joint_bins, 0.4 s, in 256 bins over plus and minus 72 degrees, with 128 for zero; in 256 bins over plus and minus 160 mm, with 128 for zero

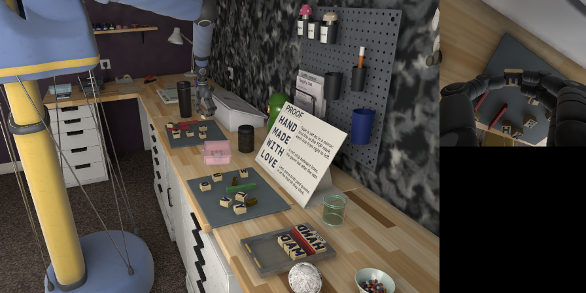R joints 76 -4 -120 67 -58 -2 -123, 744 172 803, 0 0 -100, 29 -96 0, 28, tips 0 -25 159, 15 25 160, -15 25 160. Torso joints 934. Base. Camera -35 -1573 1460, 41 82 -41, 89 -46 -4

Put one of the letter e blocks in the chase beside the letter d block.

132 148 130 153 127 119 142 23 128 128 128 128 128 128 128 128 128 128 128 128 128
